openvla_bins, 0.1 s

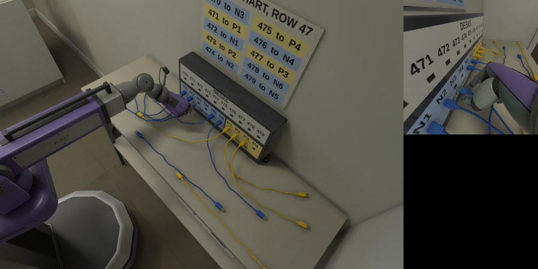R -47 -118 1038, 41 7 91, 71 60 -37, 0, tips 17 33 122, 18 57 121, 7 32 69, -8 29 64, -17 31 56. Base. Camera 873, 5 -56 -82

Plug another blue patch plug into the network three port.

131 129 129 128 124 129 0 128 128 128 128 128 128 128 128 128 128 128 128 128 128 128 128 128 128
